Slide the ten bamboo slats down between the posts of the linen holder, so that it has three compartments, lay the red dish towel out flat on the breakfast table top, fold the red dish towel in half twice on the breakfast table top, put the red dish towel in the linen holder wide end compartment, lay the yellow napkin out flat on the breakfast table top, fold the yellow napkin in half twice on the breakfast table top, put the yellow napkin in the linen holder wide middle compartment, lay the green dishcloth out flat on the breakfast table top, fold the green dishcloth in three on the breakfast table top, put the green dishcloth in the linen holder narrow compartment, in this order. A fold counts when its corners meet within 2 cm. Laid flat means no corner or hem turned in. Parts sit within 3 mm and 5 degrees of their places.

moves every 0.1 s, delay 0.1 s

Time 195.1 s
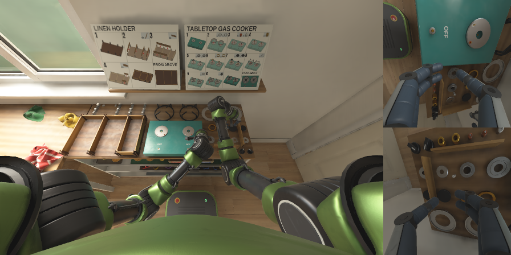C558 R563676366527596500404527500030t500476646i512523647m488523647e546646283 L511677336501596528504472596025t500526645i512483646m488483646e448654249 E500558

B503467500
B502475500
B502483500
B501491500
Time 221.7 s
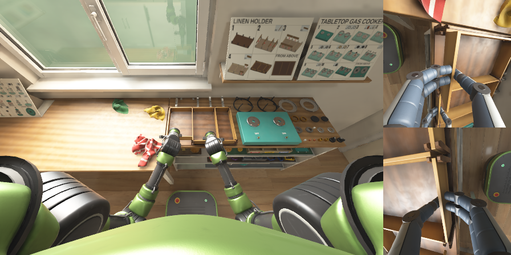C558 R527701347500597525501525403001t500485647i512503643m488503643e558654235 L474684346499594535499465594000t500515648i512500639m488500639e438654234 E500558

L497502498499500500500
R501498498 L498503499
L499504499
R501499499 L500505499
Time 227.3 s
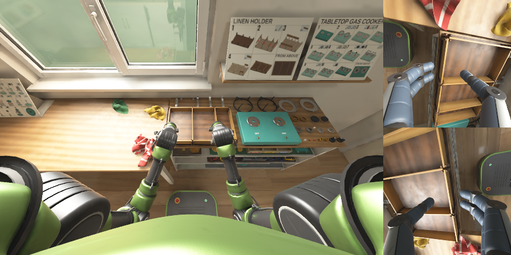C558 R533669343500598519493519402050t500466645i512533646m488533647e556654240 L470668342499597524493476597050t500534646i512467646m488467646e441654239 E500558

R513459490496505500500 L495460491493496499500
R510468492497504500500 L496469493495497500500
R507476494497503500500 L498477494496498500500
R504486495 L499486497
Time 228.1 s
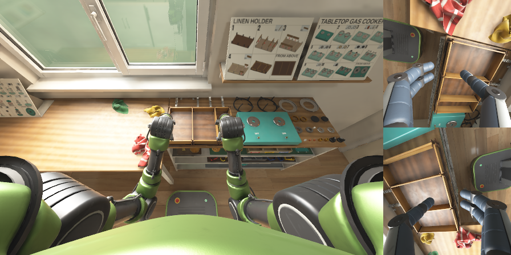C558 R538652338501599514485514402050t500466645i512533646m488533647e553654249 L468652338498599515487485598050t500534646i512467646m488467646e446654252 E500558

hold
B500506500
B500515500
B501527499
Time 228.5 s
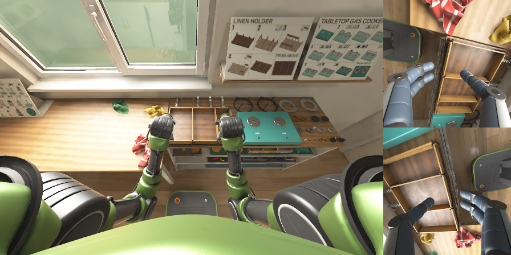C558 R538652338501599513485513402050t500466645i512533646m488533647e552654250 L468651339498599514487485598050t500534646i512467646m488467646e446654252 E500558

B501538499
B501548499
B501556499
B502562499
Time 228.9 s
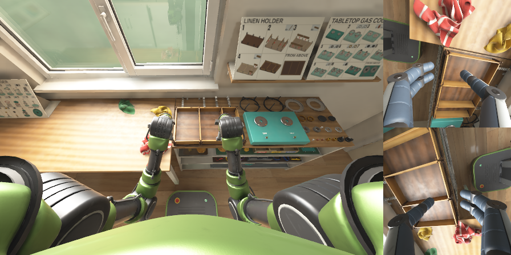C558 R538652338501599513485513402050t500466645i512533646m488533647e555654250 L467652339498599514487485598050t500534646i512467646m488467646e448654252 E500558

B502567499
B501569499
B501569498
B502567498
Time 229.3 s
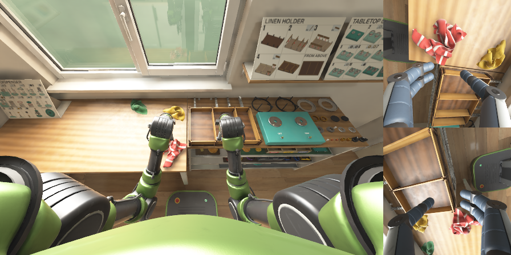C558 R538652338501599513485513402050t500466645i512533646m488533647e556654249 L468652338498599514487485598050t500534646i512467646m488467646e450654252 E500558

L500499498 B502564499
B501558499
B501551499
B501542499
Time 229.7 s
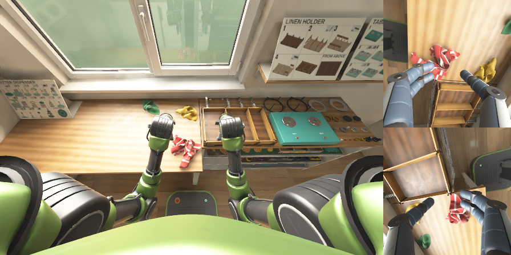C558 R539652338502599513485514402050t500466645i512533646m488533647e556654249 L469652338499599514487485598050t500534646i512467646m488467646e450654252 E500558

B501532500
B500521500
hold
hold
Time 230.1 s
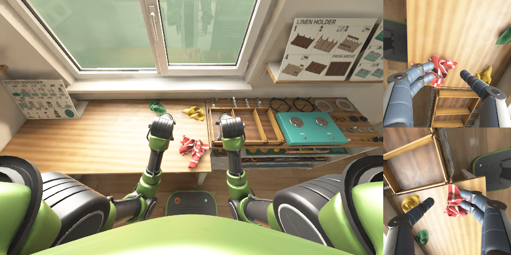C558 R539652338502599513485514402050t500466645i512533646m488533647e555654249 L469652338499599514487485598050t500534646i512467646m488467646e448654252 E500558

hold
R500507500499499500500t500497500i500503500m500503500 B500501500
R494514502
R487525502497498500500t500497500
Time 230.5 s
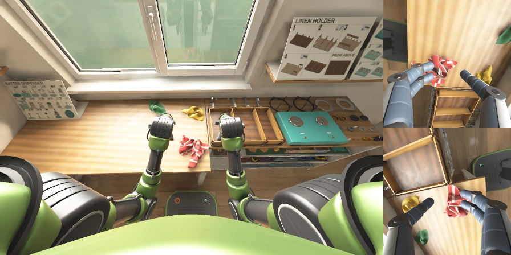C558 R538653339501599513486513402052t500465645i512534646m488534647e552654250 L468651338498599515487485598050t500534646i512467646m488467646e445654252 E500558

R483534501497497500500
R484542501496496501500
R485545502496496501500
R486546503496496501500
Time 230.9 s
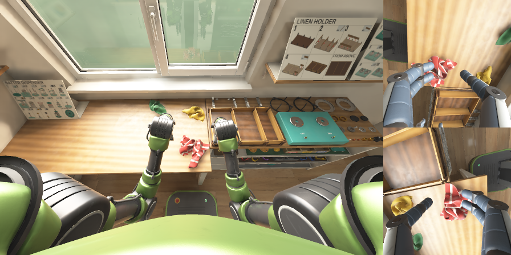C558 R534664339501600509489509401055t500463645i512536646m488536646e554654247 L468652338498599515487485598050t500534646i512467646m488467646e446654252 E500558

R485546504495496501500
R484545504495496500500
R484544505496496500500
R485543505497496500500
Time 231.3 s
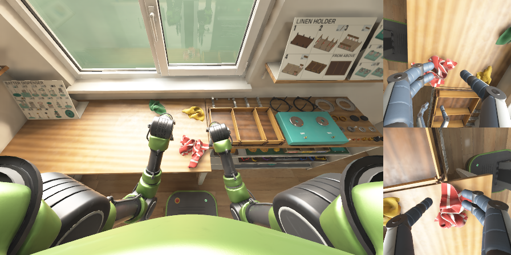C558 R529679341500600504493504400056t500463645i512536646m488536646e554654245 L468652338498599515487485598050t500534646i512467646m488467646e446654252 E500558

R486544505497497501500
R490545503
R494545501
R497540499500499500500
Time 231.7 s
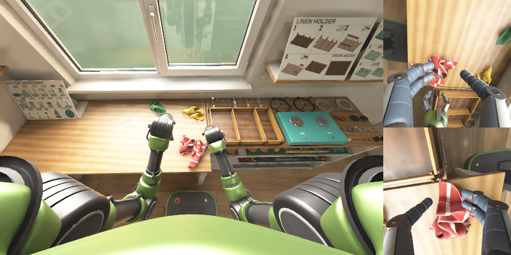C558 R525693342500600500496500400056t500463645i512536646m488536646e554654245 L468652338498599515487485598050t500534646i512467646m488467646e446654252 E500558

R498532498
R499520498
hold
hold
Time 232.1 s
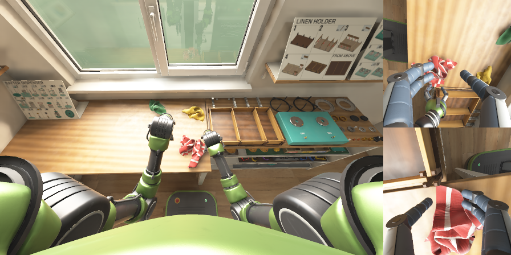C558 R525702342500600500497500400056t500463645i512536646m488536646e554654244 L468652338498599515487485598050t500534646i512467646m488467646e446654252 E500558

hold
hold
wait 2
R501505500
R501511501
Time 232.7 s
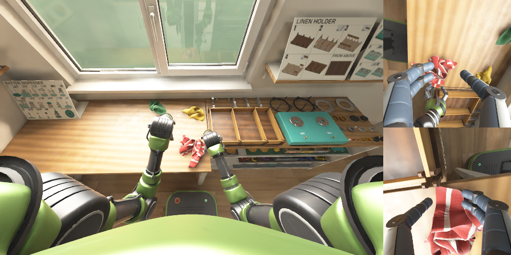C558 R524703342500600500497500400056t500463645i512536646m488536646e554654244 L468652338498599514487485598050t500534646i512467646m488467646e446654252 E500558

R501515502
R501516502
R501513502500501500500
R501510501
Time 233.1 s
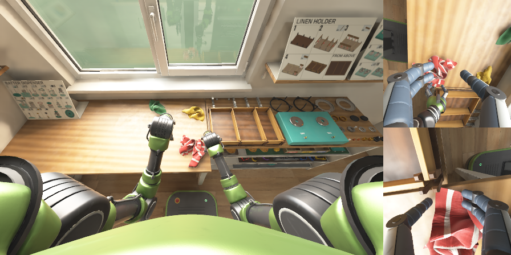C558 R525708343500600500497500400056t500463645i512536646m488536646e554654244 L468652338498599515487485598050t500534646i512467646m488467646e446654252 E500558

hold
R500505499500500500500
hold
hold
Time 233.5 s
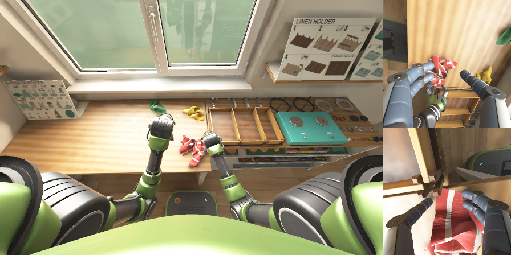C558 R525709344499600499496499400056t500463645i512536646m488537646e554654245 L468652339498599515487485598050t500534646i512467646m488467646e446654252 E500558

Rm500498501
hold
Rt500505500i500495500m500495501
hold
Ri500495500
Rt500505500i500495500
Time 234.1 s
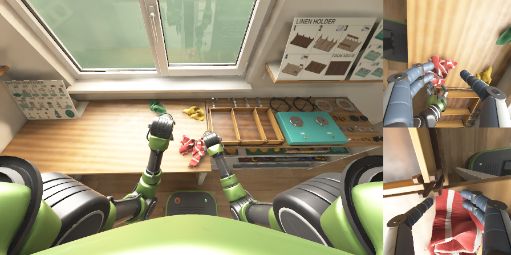C558 R525709344499600499496499400052t500466645i512533647m488537646e554654245 L468652339498599515487485598050t500534646i512467646m488467646e446654252 E500558

R501504499t500505500i500495500m500500501
Ri500495500
Rt500505500i500495500
Rt500505500i500495500m500500501
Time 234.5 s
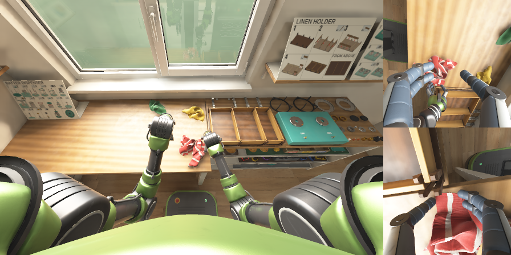C558 R525709344499600499496499400045t500470645i512528647m488537646e554654245 L468652339498599515487485598050t500534646i512467646m488467646e446654252 E500558

Ri500495500m500500501
Rt500505500i500495500
Ri500495500
Rt500505500i500495500
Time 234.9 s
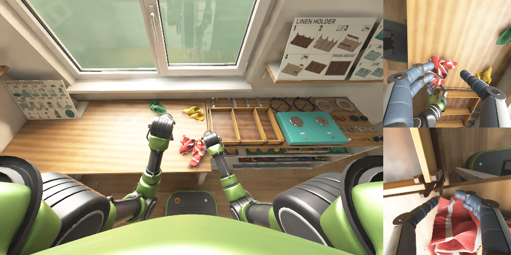C558 R525709344499600499496499400038t500475645i512522647m488538646e554654245 L468652339498599515487485598050t500534646i512467646m488467646e446654252 E500558

Rt500505500i500495500
Ri500495500
Rt500505500i500495500
Rt500505500i500495500
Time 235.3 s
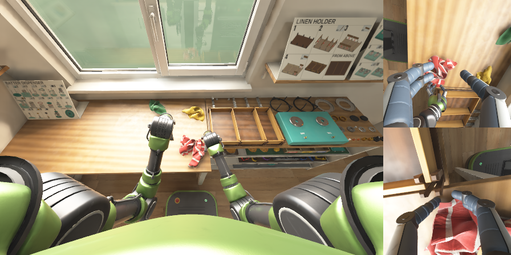C558 R525709344499600499496499400030t500480645i512516647m488538646e554654245 L468652339498599515487485598050t500534646i512467646m488467646e446654252 E500558

R500504498i500495500
R499504498t500505500i500495500
R497504498t500505500i500495500
R496503497t500505500i500495500
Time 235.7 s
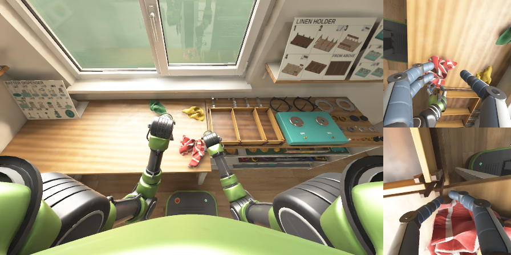C558 R525709344499600499496499400022t500485645i512511647m488538646e554654245 L468652339498599515487485598050t500534646i512467646m488467646e446654252 E500558

Rt500505500i500495500
Rt500505500i500495500
Rt500505500i500495500
R499503498t500505500i500495500
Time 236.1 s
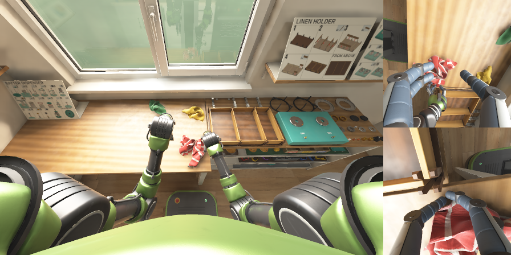C558 R524709344500600499496499400013t500491645i512505647m488537646e554654246 L468652339498599515487485598050t500534646i512467646m488467646e446654252 E500558

Rt500505500
Rt500505500
Rt500504498i500495498m500497500
Rt500514493i500487494m500488499
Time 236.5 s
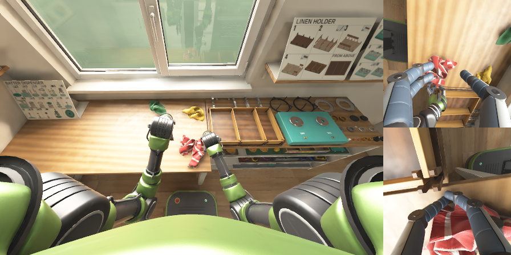C558 R524708344500600500496500400008t500495646i512503648m488537646e554654246 L468652339498599515487485598050t500534646i512467646m488467646e446654252 E500558

Rt500523485i500479488m500479496
Rt500527481i500475485m500475494
Rt500523484
Rt500518488
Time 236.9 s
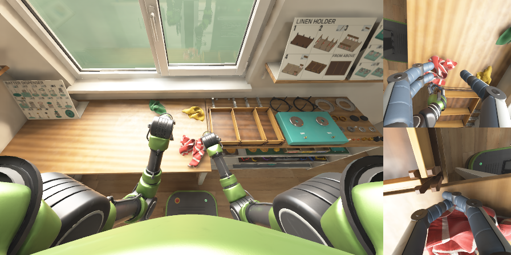C558 R524709343500600500496500400000t500508639i512497644m488518643e554654245 L468652339498599514487485598050t500534646i512467646m488467646e446654252 E500558

Rt500515490i500483490m500491498
hold
Ri500484490
Rt500516489m500490497
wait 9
R500497499
R500493499
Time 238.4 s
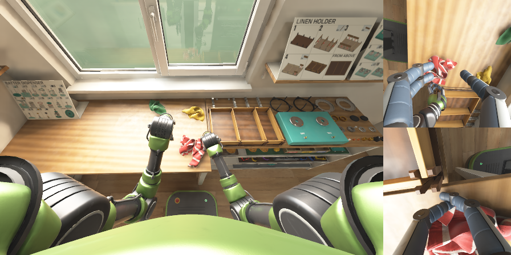C558 R524709343500600500496500400000t500509639i512494643m488519643e554654245 L468652338498599515487485598050t500534646i512467646m488467646e446654252 E500558

R498487499m500489497
R496481499
R494473499
R491467500
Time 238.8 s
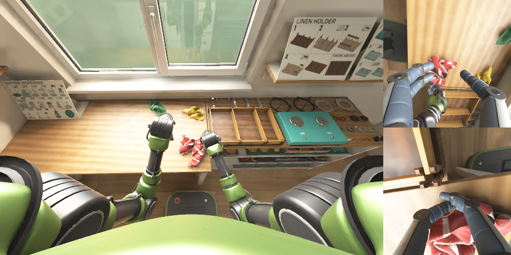C558 R523705343500600500496500400000t500510639i512494643m488518643e554654245 L468652338498599514487485598050t500534646i512467646m488467646e446654252 E500558

R488461500
R485457500
R486456500
R488458501
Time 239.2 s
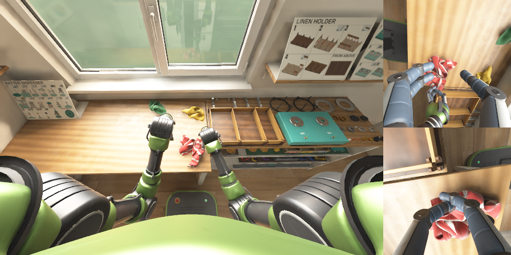C558 R519693343500600500496500400000t500510639i512494643m488518644e553654247 L468652338498599515487485598050t500534646i512467646m488467646e446654252 E500558

R493470500
R496483500
hold
hold
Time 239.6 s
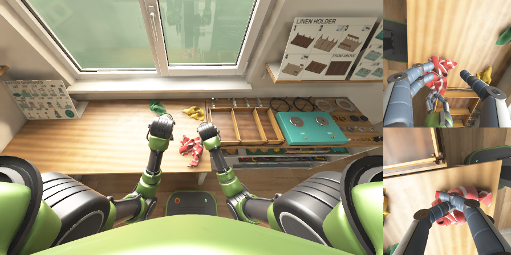C558 R517684344500600500496500400000t500510639i512494643m488518644e551654251 L468652338498599515487485598050t500534646i512467646m488467646e446654252 E500558

hold
hold
hold
hold
hold
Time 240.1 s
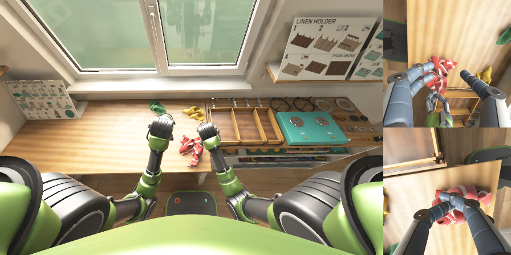C558 R517684344500600500496500400000t500510638i512494643m488517644e551654251 L468652338498599515487485598050t500534646i512467646m488467646e446654252 E500558

hold
hold
hold
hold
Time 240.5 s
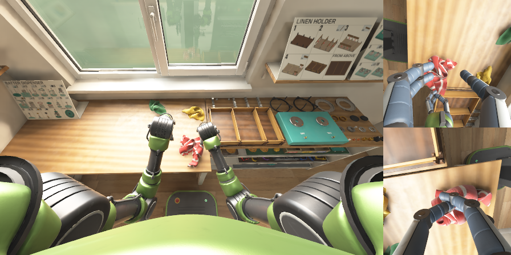C558 R517684344500600500496500400000t500511638i512494643m488517644e551654251 L468652338498599515487485598050t500534646i512467646m488467646e446654252 E500558

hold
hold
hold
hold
